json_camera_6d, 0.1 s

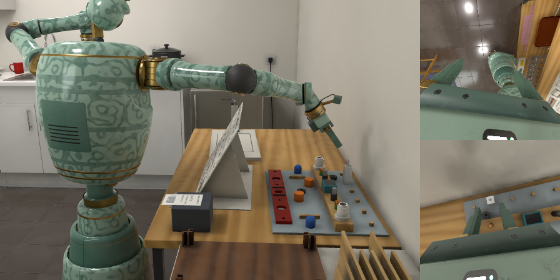R 441 6 1514, 59 78 19, -8 30 -95, 38. L -538 -323 1964, 2 96 28, 92 9 -37, 110. Base. Camera 609, -2 -96 -28
{"right": {"position": [0.441, 0.006, 1.514], "rotation": [0.802, -0.547, -0.242, -0.083, 0.299, -0.951], "gripper": 0.038}, "left": {"position": [-0.538, -0.323, 1.964], "rotation": [0.382, -0.269, 0.884, 0.924, 0.090, -0.372], "gripper": 0.110}, "base": [0.000, 0.000, 0.000]}

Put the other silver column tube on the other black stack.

{"right": {"position": [0.447, 0.011, 1.514], "rotation": [0.802, -0.546, -0.242, -0.083, 0.299, -0.951], "gripper": 0.038}, "left": {"position": [-0.538, -0.323, 1.964], "rotation": [0.382, -0.269, 0.884, 0.924, 0.090, -0.372], "gripper": 0.110}, "base": [0.000, 0.000, 0.000]}
